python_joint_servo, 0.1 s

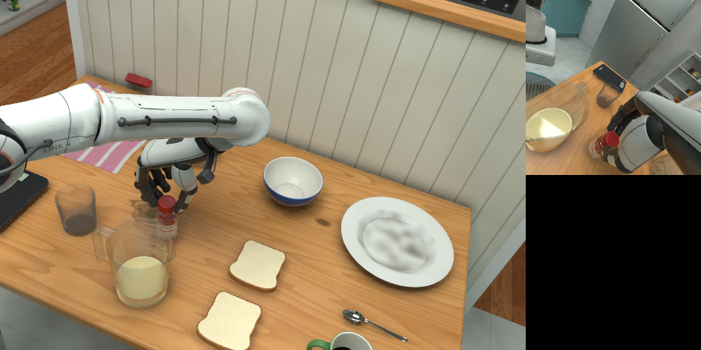R joints 77 36 72 -7 114 -165, 284 -515 115, 0 0 -100, 69 72 0, 31, tips 22 40 176, 30 92 177, 6 92 178, -18 87 173, -39 90 155. Torso joints 380. Camera -394 -322 873, 63 -38 -68, -40 -91 14
arm.servo_j([1.338, 0.635, 1.263, -0.127, 1.988, -2.877])
arm.gripper.move(0.031)
arm.move_thumb(0.022, 0.040, 0.176)
arm.move_index(0.030, 0.092, 0.177)
arm.move_middle(0.006, 0.092, 0.178)
arm.move_ring(-0.018, 0.087, 0.173)
arm.move_little(-0.039, 0.090, 0.155)
torso.move(0.380)

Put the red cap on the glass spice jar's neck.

arm.servo_j([1.339, 0.641, 1.272, -0.119, 1.972, -2.876])
arm.gripper.move(0.015)
arm.move_thumb(0.023, 0.057, 0.172)
arm.move_index(0.030, 0.084, 0.176)
arm.move_middle(0.006, 0.085, 0.176)
